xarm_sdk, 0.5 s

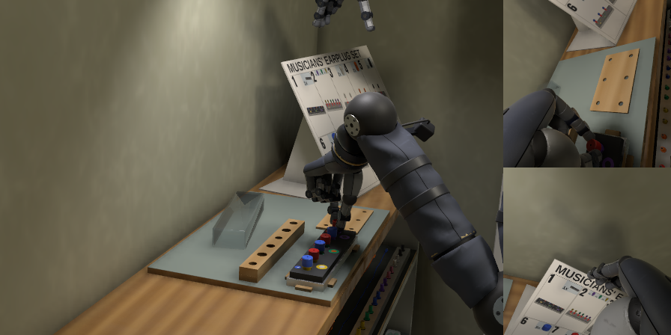R 550 46 344, 0 0 -100, 100 0 0, 96, tips 15 -12 123, 21 106 124, 4 106 125, -13 107 122, -28 104 102. L 380 271 54, 5 -2 -100, -88 48 -5, 4, tips 15 -33 124, 16 -58 126, 7 -45 62, -10 -43 56, -22 -42 51. Camera -274 1198 446, 65 -71 -27, -74 -68 3
right.set_servo_cartesian([550.5, 46.2, 344.2, -180.0, 0.0, 90.0])
right.set_gripper_position(850)
right.move_thumb(14.9, -12.0, 123.1)
right.move_index(21.1, 105.6, 124.2)
right.move_middle(3.9, 106.2, 125.3)
right.move_ring(-12.6, 106.7, 121.6)
right.move_little(-28.2, 104.3, 102.2)
left.set_servo_cartesian([379.8, 271.1, 54.4, -177.0, 0.1, -118.5])
left.set_gripper_position(33)
left.move_thumb(15.0, -33.1, 124.2)
left.move_index(15.7, -58.4, 125.6)
left.move_middle(6.8, -45.4, 62.5)
left.move_ring(-10.4, -43.1, 55.7)
left.move_little(-21.8, -41.8, 50.6)

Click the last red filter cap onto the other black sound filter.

right.set_servo_cartesian([550.5, 46.5, 344.2, -180.0, 0.0, 90.0])
left.set_servo_cartesian([380.4, 270.9, 51.7, -177.0, 0.1, -118.5])
left.set_gripper_position(0)
left.move_thumb(15.7, -41.7, 122.2)
left.move_index(17.4, -50.6, 122.5)
left.move_middle(6.7, -45.4, 62.3)
left.move_ring(-10.2, -42.6, 56.0)
left.move_little(-21.3, -41.3, 51.4)
